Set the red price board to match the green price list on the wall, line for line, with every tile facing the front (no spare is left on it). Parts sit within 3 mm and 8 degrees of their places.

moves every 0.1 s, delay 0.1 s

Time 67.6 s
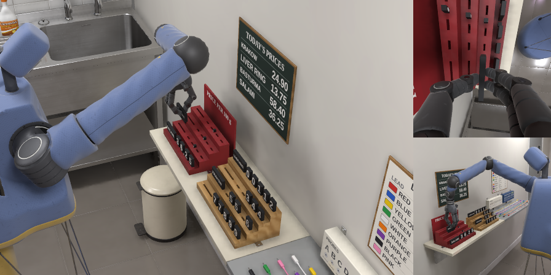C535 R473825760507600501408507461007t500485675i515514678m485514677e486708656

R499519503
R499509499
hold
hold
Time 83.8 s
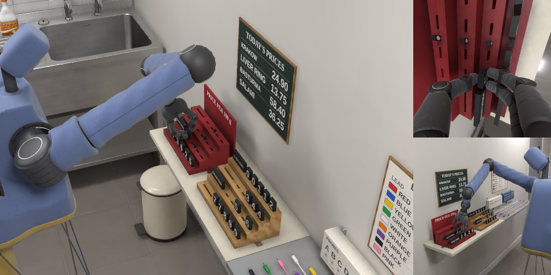C535 R480840742539591516417542463015t500482675i515520677m485520677e492709645

R499492500t500491503i500498500
R499484500t500490503m500499500
R498473498t500495501m500500501
R499464493t500501499i500501501m500501500e497479483
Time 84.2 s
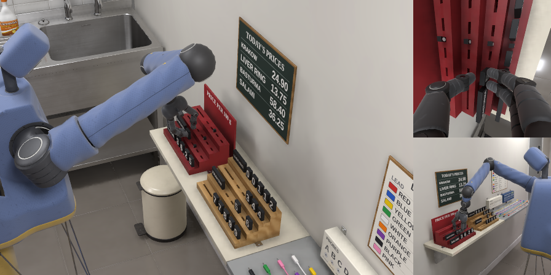C535 R480834742538591516417542463024t500473678i515519677m485520678e491705643

R504465479t500503499i500502501m500501500e501478470
R508473464t500503499i500502501m500501500e507484457
R513485453i500502501e512492449
R515494450e513498449
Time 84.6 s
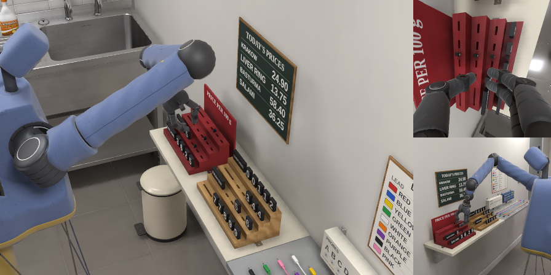C535 R484823728539591516417542463022t500476677i515521678m485521678e493697626

R515501449t500501500e514502448
R515502450e512504447
R515501449e510505445
R515501449500501500500e508507445
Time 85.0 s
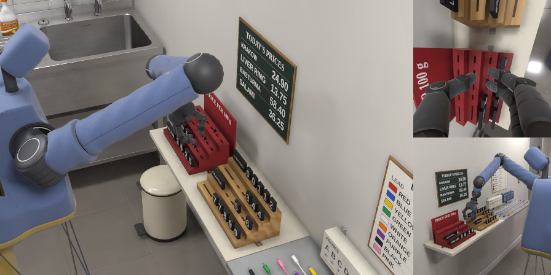C535 R491824706538591516417542463022t500477677i515521678m485521678e497698604

R515501449e507508443
R515502449e505510441
R515501450e502512440
R515501450e499513439
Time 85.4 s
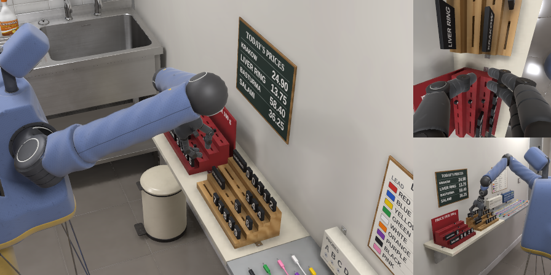C535 R498825685538591517417542463022t500477677i515521678m485521678e499701579

R514501450e496515438
R514501449499501500500e494517436
R515501449e491519435
R515501449e488521435
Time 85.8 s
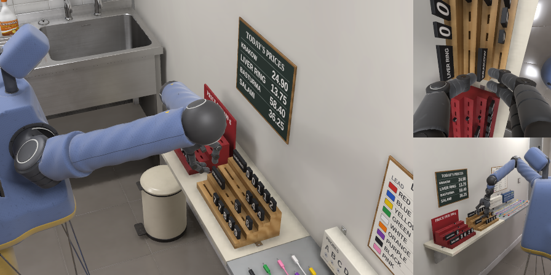C535 R505826663538591516417542464022t500477677i515521678m485521678e496707552

R515501450e485523435
R515501450e482526435
R515502449e478528436
R515504450e476531438
